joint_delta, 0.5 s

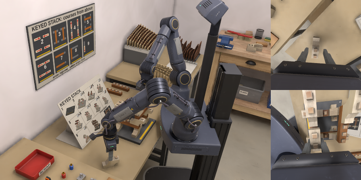R joints -20 19 22 127 -28 53 -4, 284 -58 207, 1 0 -100, 91 -41 0, 29. L joints 20 38 11 102 -40 44 37, 463 287 83, 0 0 -100, 31 -95 0, 52. Torso joints 535. Base. Camera 370 1317 1105, -2 -86 -52, -100 -2 6

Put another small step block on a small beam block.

R501502499510499486503471 B500500500
